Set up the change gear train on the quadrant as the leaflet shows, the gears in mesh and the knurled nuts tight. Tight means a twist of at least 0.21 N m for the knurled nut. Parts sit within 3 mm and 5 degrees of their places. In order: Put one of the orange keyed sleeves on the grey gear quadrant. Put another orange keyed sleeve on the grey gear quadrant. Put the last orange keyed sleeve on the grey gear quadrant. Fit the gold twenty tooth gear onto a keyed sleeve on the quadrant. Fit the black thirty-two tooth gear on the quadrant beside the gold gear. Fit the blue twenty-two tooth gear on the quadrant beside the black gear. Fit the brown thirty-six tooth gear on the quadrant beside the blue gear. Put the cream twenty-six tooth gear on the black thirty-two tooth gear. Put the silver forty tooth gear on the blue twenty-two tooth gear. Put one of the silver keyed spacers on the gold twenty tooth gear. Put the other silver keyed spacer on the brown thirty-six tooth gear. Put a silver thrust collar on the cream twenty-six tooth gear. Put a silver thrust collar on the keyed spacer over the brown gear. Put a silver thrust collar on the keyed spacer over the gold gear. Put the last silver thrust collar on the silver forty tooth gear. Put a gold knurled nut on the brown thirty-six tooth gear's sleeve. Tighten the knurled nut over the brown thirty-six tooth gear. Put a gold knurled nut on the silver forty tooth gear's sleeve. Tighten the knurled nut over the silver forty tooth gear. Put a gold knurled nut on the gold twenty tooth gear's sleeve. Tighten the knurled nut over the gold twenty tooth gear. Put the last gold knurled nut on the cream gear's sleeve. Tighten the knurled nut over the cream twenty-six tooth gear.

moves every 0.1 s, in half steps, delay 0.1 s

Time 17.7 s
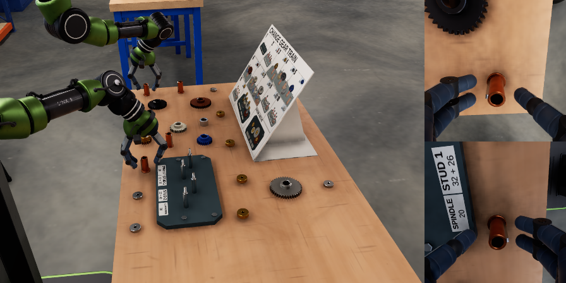C532 R451661494500600501401500488044t500469645i512530646m488530646e384588423 L435661615500600500400500501042t500530646i512471646m488471646e394583555

Rt500504500 Lt500495500
Rt500504500i500495500m500495500 Lt500495500i500505500m500505500
Rt500504500i500495500m500495500 Lt500495500i500505500m500505500
Rt500504500 Lt500495500i500505500m500505500
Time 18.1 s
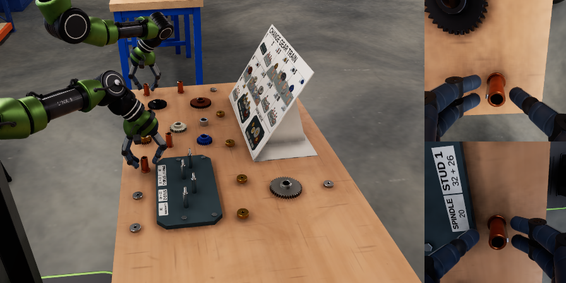C532 R451661494500600501401500488033t500474645i512524646m488525646e384588423 L435661615500600500400500501030t500524646i512477646m488477646e394583555

Rt500504500i500495500m500495500 Lt500495500i500505500m500505500
Rt500504500i500495500m500495500 Lt500495500i500505500m500505500
Rt500504500 Lt500495500i500505500m500505500
Rt500504500i500495500m500495500 Lt500495500i500505500m500505500
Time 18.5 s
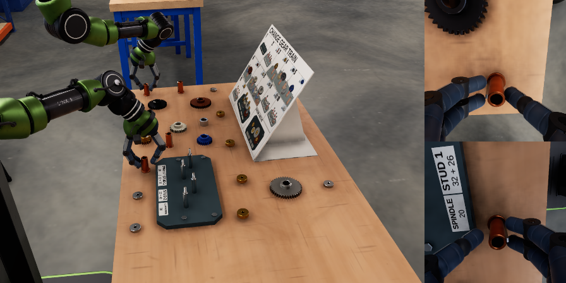C532 R451661494500600501401500488023t500479645i512519646m488519646e384588423 L435661615500600500400500501018t500518646i512483646m488483646e394583555

Rt500504500i500495500m500495500 Lt500495500i500505500m500505500
Rt500504500 Lt500495500i500505500m500505500
Rt500504500i500495500m500495500 Lt500500499i500501500m500505500
Rt500504500i500495500m500495500 Lm500505500
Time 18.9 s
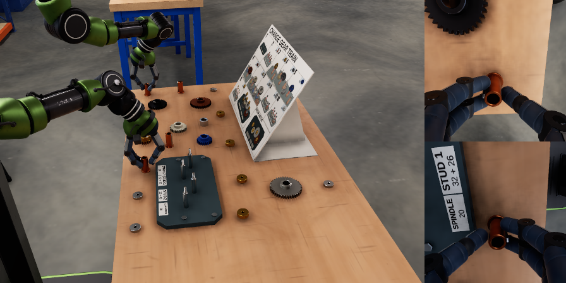C532 R451661494500600501401500488013t500484645i512514646m488514646e384588423 L435661615500600500400500501010t500514646i512486647m488488647e394583555

Rt500504500i500495500m500495500 Lt500493497i500505498m500503498
Rt500502499i500498499m500498499 Lt500487495i500509496m500505497
Rt500507496i500495497m500494497 Lt500486496i500509497m500505497
Rt500513494i500491495m500490495 Lt500489496m500506497
